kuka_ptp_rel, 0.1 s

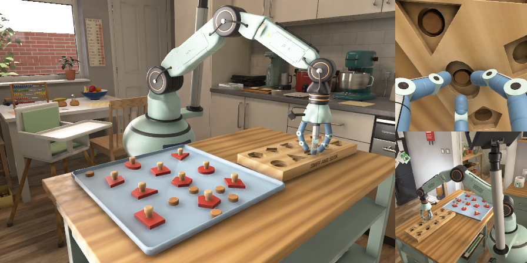R joints -19 43 73 -3 57 -102, 566 196 930, 0 0 -100, -53 85 0, 30, tips 0 -23 146, 20 11 146, -20 12 146. Torso joints 280. Base. Camera 1022 -637 1224, -76 59 -26, 61 79 0

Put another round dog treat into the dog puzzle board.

PTP_REL {A1 0.11, A2 -0.47, A3 -0.15, A4 0.04, A5 0.63, A6 -0.16}
GRIP(29.9)
